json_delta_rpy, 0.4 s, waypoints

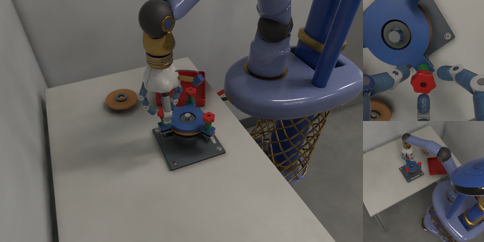R 524 209 145, 0 0 -100, 91 42 0, 42, tips 0 -29 147, 25 15 146, -25 15 147. Camera 673 758 647, -25 -68 -69, -94 35 -1

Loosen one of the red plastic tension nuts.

{"arm": {"position": {"x": -0.3, "y": -0.9, "z": 0.3}, "rotation": {"roll": 0.0, "pitch": 0.0, "yaw": -54.8}, "grip": 0.30, "thumb": {"thumb_x": 0.0, "thumb_y": -0.6, "thumb_z": -0.1}, "index": {"index_x": -0.8, "index_y": 1.2, "index_z": 0.2}, "middle": {"middle_x": -0.8, "middle_y": 0.0, "middle_z": -0.2}}}
